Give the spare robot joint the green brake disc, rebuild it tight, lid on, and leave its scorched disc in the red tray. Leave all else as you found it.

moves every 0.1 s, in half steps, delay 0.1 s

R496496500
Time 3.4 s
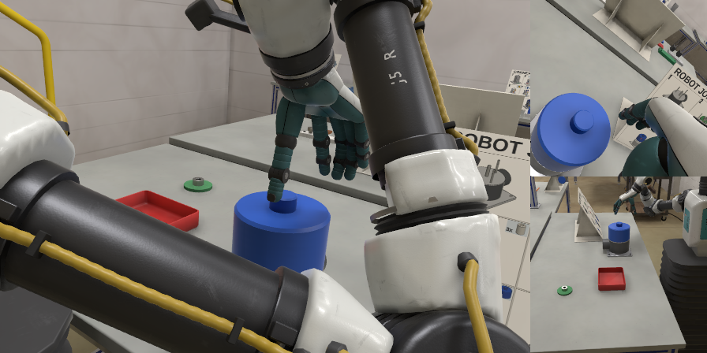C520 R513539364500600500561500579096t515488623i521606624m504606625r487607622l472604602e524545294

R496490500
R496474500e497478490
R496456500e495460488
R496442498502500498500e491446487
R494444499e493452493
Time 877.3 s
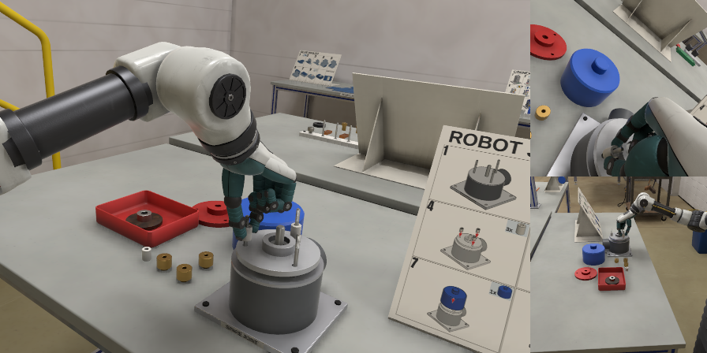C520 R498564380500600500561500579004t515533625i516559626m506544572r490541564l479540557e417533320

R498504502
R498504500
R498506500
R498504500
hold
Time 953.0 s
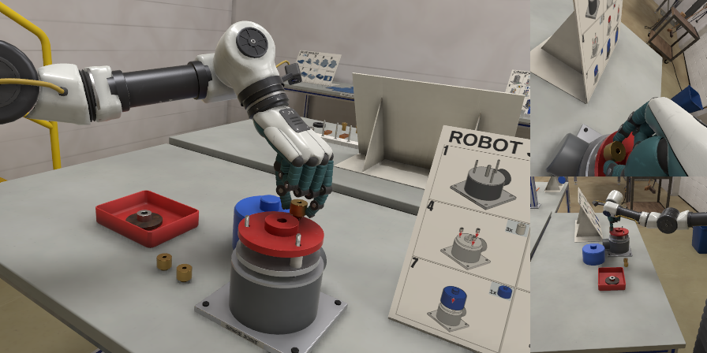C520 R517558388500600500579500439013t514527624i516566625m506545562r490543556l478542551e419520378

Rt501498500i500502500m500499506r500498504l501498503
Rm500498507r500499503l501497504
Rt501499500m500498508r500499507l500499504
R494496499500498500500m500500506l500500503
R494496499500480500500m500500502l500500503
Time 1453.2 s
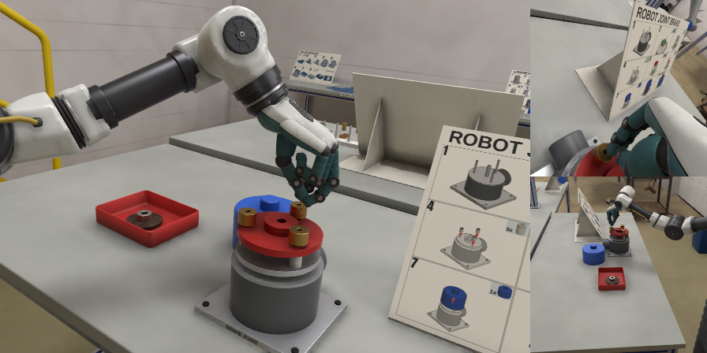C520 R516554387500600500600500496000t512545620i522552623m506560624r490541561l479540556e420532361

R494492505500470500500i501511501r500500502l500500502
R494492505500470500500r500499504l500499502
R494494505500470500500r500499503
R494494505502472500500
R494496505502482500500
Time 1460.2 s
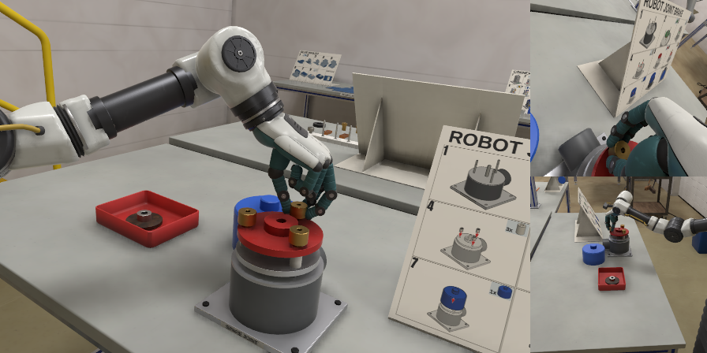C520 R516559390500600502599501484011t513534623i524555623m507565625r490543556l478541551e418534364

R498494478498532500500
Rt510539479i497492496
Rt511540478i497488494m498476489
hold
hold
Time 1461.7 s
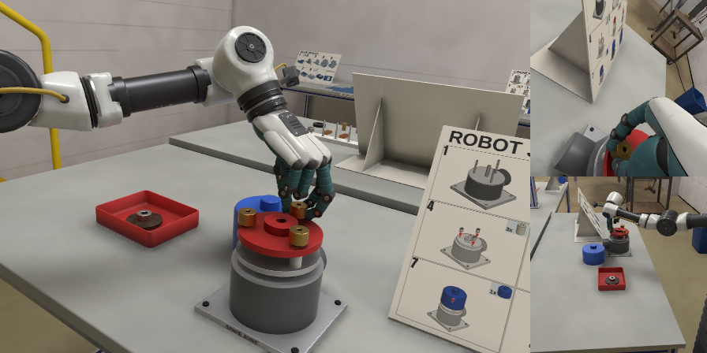C520 R517560390500600502580501440008t506535622i523550622m512567625r490543556l478541551e419522377

hold
R494492479498488500500t507522492i499496498m495487496
R494492483498474500500t500499500i500499500m500499500
R494492483498464500500t500498500i500502500m500502500
R494492483498464500500t500497500i500504500m501504500
R494492483498476500500t502490500i500513501m500510499r500499502l500499501
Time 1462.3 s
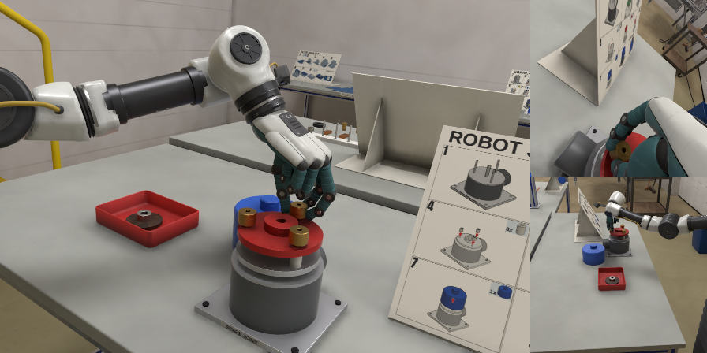C520 R517559390500600502588501453012t506532623i524551622m512567626r490543556l478541551e418528373

Rt506488501i501518502m497508499r500498505l501497503
Rt507492501i500519502m496501499r500499504l500498505
Rt506498501i498513501m495496500r500497504
Ri499503501r500498504
Rt502501501i499497501l500500502
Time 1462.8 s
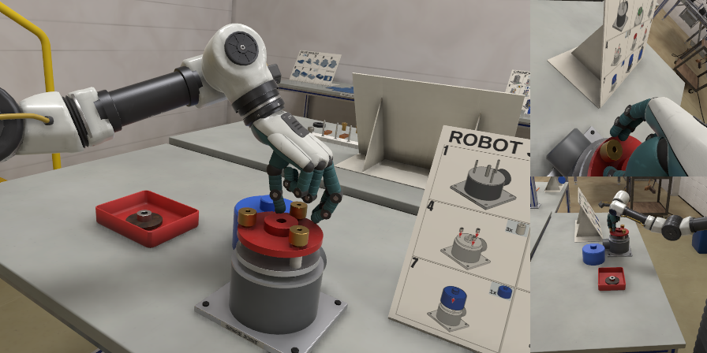C520 R516559387500600501593500462037t513522624i524574625m509573625r490541561l478539555e418530369

hold
Rr500501503l501500503
hold
hold
R496498498500496500500l500500501
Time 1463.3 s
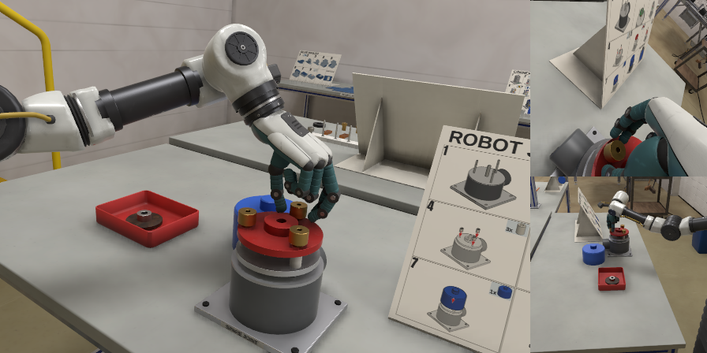C520 R516559388500600501593500462034t514523624i523571626m507571625r490540566l479539559e418530370

R496498498500474500500
R496496498500452500500
R496494498500438498500
R496494500502434498500
R496496500502434500500
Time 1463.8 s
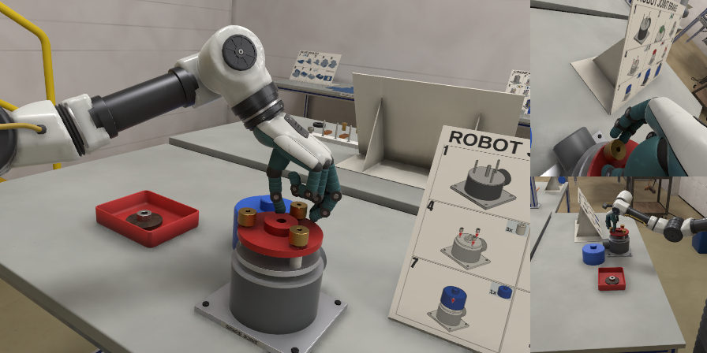C520 R516559388500600500599500488034t514523625i523571626m507571625r490540566l479539560e419534363

R498494500500438500500
R498494500500460500500
R498494500502482500500
hold
R496496498
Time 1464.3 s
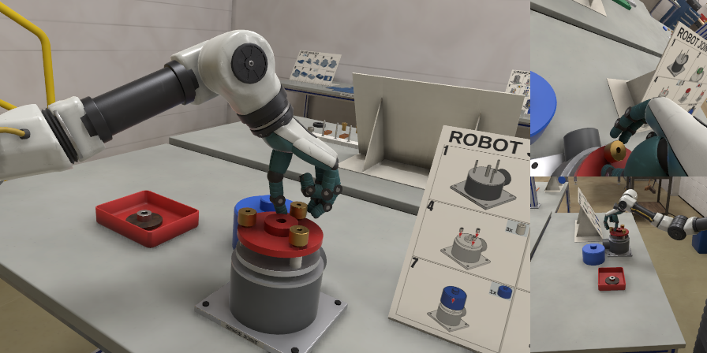C520 R516559388500600500596500529034t515523625i523571626m507571625r490540567l479539560e420534354

hold
hold
Rt500506500i500495500m499496500
hold
Ri500494500m500496500
Rt500504500i500496500m500496500
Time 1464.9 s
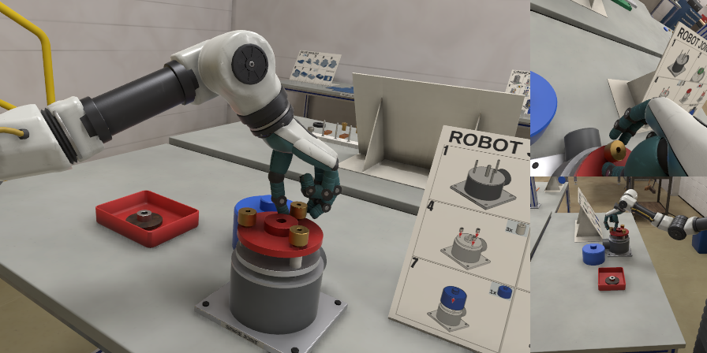C520 R516559388500600501596500529026t515527625i523567626m506568625r490540566l479539560e420534354

Rt500500499i500499500m500498501
Rt501504499i500499500m500499500r500500499l500500499
Rt501508498i500497499m500498499r500500497l500500498
Rt501511497i500495498m500497498l501500497
Rt501509498i500496499m500498499r500500497
Rt501510498i499495499m500498499r500500497l501501497
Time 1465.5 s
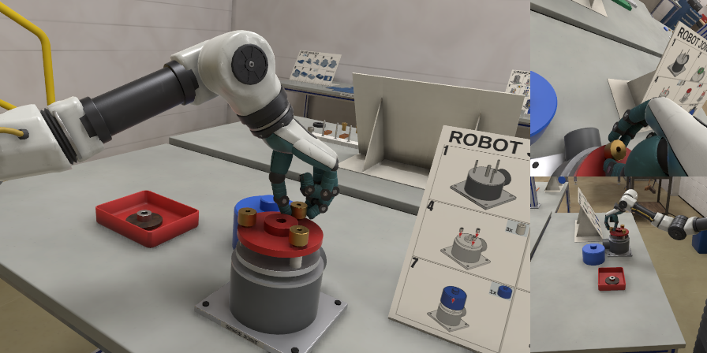C520 R516559388500600501596500529019t515530624i524564625m506564624r490540564l479539558e420534354

Rm500497499r500500497
Rt501511497i499494498r500500497l500500498
Rr500500497l500500498
Rl500500498
Rr500501497l500500498
Rl500501498
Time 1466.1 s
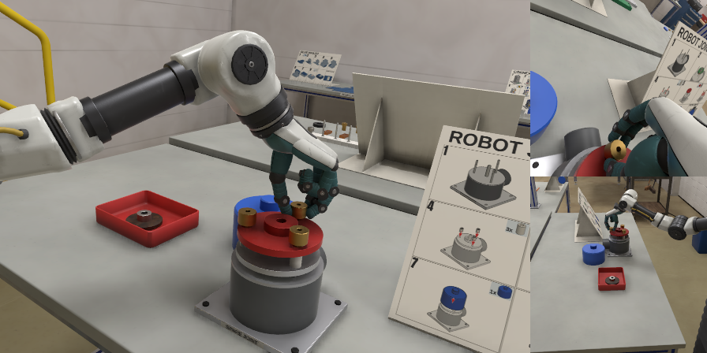C520 R516559388500600501596500529018t515531624i524563625m506563624r490540559l479540553e420534354

hold
Rt502515496i499493498m500496499r499501499
Rt504528489i498486495m499490496r499501500l500501500
Rt506541479i497479492m499484492
Rt506541478m499484492r500501500
Rt507541478i496478491m500483492r500501499
Rl500500499
R498494500500504498500
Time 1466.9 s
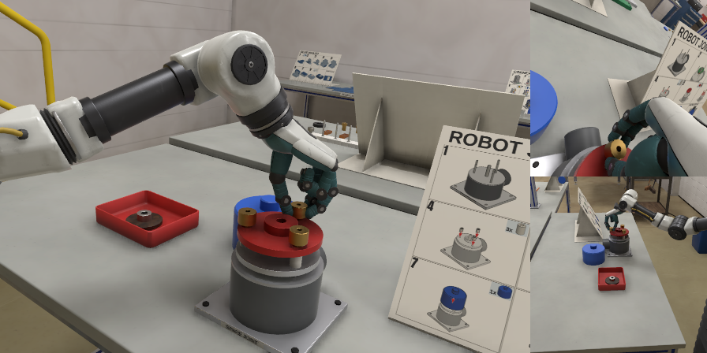C520 R516559388500600501596500529015t514532624i523563625m507562624r490542557l478542552e420534354

R498494500500522498500m498483492
R498494500500542500500
R498494500500554500500
R498494498500556500500
R498494496500556500500t513541478m498482491
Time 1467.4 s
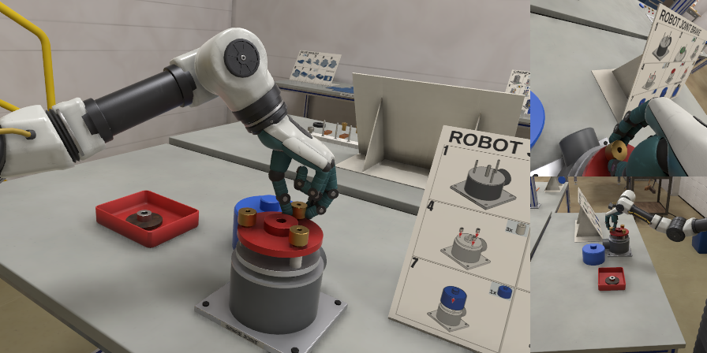C520 R516559389500600501600500503015t509532623i521561625m507563624r490543556l478542551e419535359

R497494494498558500500
R497494492498558500500t518541478i499481492m498480490
R495494490498556500500
R497492490498544500500t520541478m501482491
R497492492498532500500
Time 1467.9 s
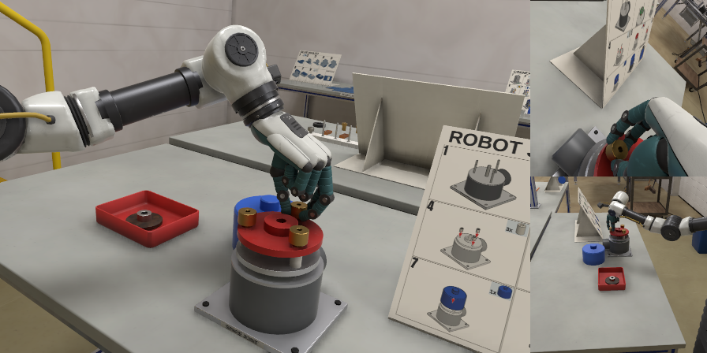C520 R516559389500600502591501458010t507535623i525559624m502561624r490543556l478542551e418531370

R497492492498524500500
R497494490500522498500t520539478i494482492
R497494490500520500500
R497494488498520500500
R497494488498516500500t521540477
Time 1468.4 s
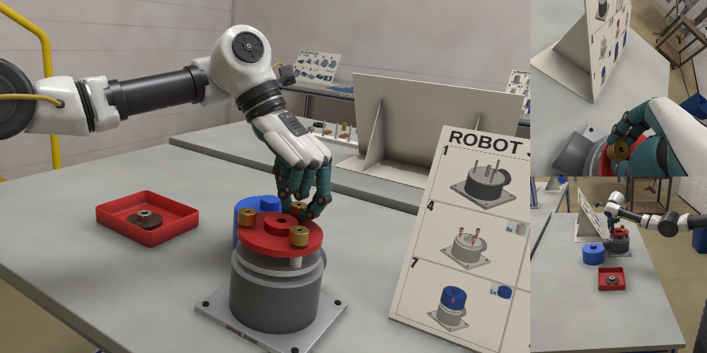C520 R517559389500600502582501443012t507534623i523559625m502562624r490543556l478542551e419525375

R495494486
hold
hold
R495494488498488500500t518532485i498485494m503485493
R495494490498472500500t507512497i499495498m501495498
